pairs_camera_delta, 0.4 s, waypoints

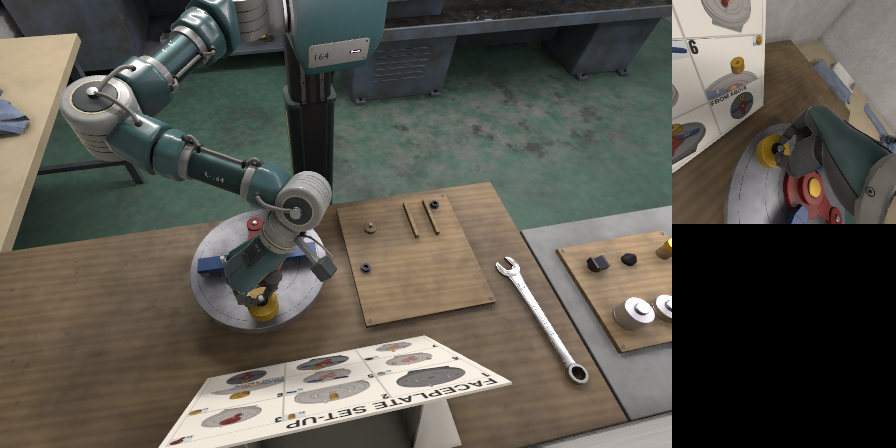R -134 129 673, -1 58 81, -88 37 -28, 5, tips 12 32 123, 16 60 125, 7 45 63, -10 43 56, -22 42 51. Base. Camera 734, 2 -58 -82

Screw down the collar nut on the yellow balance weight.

position x=+1 y=+0 z=+0 rotation rx=-0.4 ry=+20.0 rz=+29.0 grip=-5 thumb thumb_x=+6 thumb_y=+10 thumb_z=-2 index index_x=+2 index_y=-10 index_z=-3 middle middle_x=+0 middle_y=+0 middle_z=+0 ring ring_x=+0 ring_y=-1 ring_z=+0 little little_x=+1 little_y=+0 little_z=+0 | base forward=+0 left=+0 turn_left=+0.0
